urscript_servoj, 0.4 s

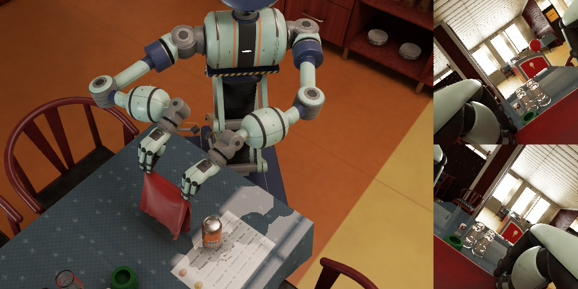R joints 67 62 -62 128 19 -111 87, 538 -376 209, 33 -32 -89, 63 -63 46, 0, tips 16 40 125, 25 51 126, 6 50 125, -10 43 56. L joints 88 -5 -84 62 56 -33 32, 654 -260 212, 31 -36 -88, -56 68 -47, 0, tips 14 -38 126, 23 -49 125, 2 -47 125, -10 -43 56. Torso joints 293. Camera 1411 -251 1384, -63 7 -78, 10 99 1
servoj([1.1705, 1.0825, -1.0793, 2.2376, 0.3281, -1.9344, 1.5123]) # right
rq_move(255) # right
set_thumb([0.016, 0.040, 0.125]) # right
set_index([0.025, 0.051, 0.126]) # right
set_middle([0.006, 0.050, 0.125]) # right
set_ring([-0.010, 0.043, 0.056]) # right
servoj([1.5326, -0.0867, -1.4724, 1.0862, 0.9700, -0.5771, 0.5554]) # left
rq_move(255) # left
set_thumb([0.014, -0.038, 0.126]) # left
set_index([0.023, -0.049, 0.125]) # left
set_middle([0.002, -0.047, 0.125]) # left
set_ring([-0.010, -0.043, 0.056]) # left
set_torso([0.293])

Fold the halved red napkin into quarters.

servoj([1.1530, 1.0505, -1.1658, 2.3336, 0.2838, -2.0324, 1.6121]) # right
set_thumb([0.018, 0.061, 0.116]) # right
set_index([0.022, 0.041, 0.122]) # right
set_middle([0.005, 0.042, 0.121]) # right
set_ring([-0.010, 0.042, 0.056]) # right
servoj([1.4666, 0.0362, -1.4724, 1.3161, 0.7851, -0.6260, 0.7179]) # left
rq_move(253) # left
set_thumb([0.018, -0.062, 0.117]) # left
set_index([0.021, -0.041, 0.121]) # left
set_middle([0.006, -0.039, 0.120]) # left
set_torso([0.294])
